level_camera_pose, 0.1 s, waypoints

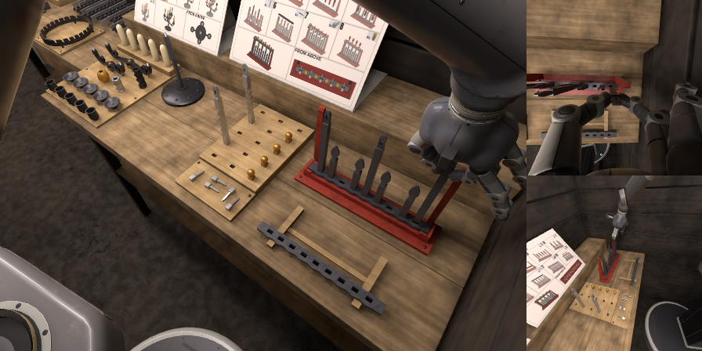R 284 444 346, 24 95 20, 76 -5 -64, 7, tips 0 -16 175, 30 108 170, 0 15 177, -30 95 176. Base. Camera 668, -5 79 62, 100 6 0
R571611336524595520576495436007t500500500i500500500m500500500r500500500 B500500500

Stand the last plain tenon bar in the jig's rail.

R571610336524595521577494436000t500522489m500465481r500501500
